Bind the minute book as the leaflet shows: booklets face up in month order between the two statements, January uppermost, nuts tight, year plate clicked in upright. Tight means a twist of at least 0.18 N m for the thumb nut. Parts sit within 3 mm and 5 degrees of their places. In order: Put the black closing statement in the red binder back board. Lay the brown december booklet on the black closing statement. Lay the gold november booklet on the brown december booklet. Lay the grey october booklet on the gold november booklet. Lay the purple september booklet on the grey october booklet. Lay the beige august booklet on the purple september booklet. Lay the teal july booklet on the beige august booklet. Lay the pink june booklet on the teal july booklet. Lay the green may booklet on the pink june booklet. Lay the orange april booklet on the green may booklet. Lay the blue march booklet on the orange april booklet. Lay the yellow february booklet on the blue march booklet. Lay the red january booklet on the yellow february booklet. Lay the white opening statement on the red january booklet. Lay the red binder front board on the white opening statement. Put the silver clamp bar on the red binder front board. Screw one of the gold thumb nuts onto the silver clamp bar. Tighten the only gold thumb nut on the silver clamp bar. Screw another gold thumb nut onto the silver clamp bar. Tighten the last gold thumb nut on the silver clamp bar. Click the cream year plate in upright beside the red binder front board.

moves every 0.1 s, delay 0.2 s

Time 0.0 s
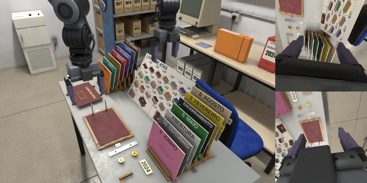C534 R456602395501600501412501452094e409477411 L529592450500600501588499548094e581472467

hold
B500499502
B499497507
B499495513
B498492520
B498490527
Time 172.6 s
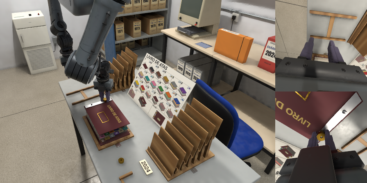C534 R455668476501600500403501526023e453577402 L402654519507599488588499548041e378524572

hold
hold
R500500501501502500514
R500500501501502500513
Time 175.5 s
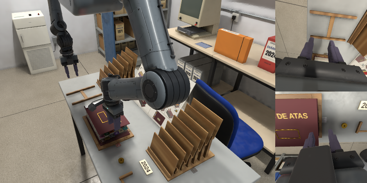C534 R474662418499600500569501428040e518564352 L402654519507599488588499548041e378524572

R511517468500447500500e525490507
R510521472500449500500e519495509
R507524475499458500500e512501510
R505525480499470500500
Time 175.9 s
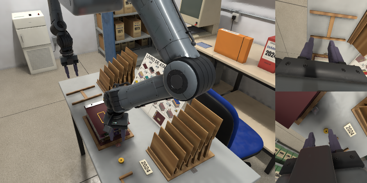C534 R479667402499600500600501501040e530557353 L402654519507599488588499548041e378524572

R503522488500484500500
R502516493
R501509497
R501504499500500500500
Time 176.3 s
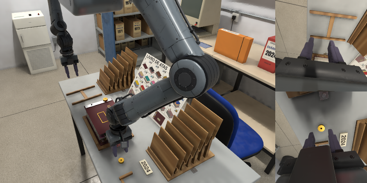C534 R481678393500600499588501547040e533559357 L402654519507599488588499548041e378524572

R500501500
hold
hold
hold
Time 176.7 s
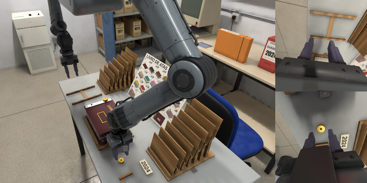C534 R481680392500600499588501548040e533560357 L402654519507599488588499548041e378524572

R500504500
R500510501
R501518501
R501522501
R501519501
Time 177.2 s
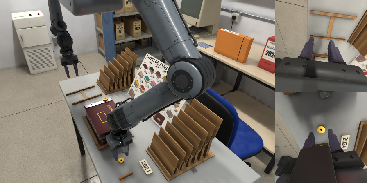C534 R481682392500600499588501548040e532561358 L402654519507599488588499548041e378524572

R500513501500500500460
R500506500
R499502500
hold
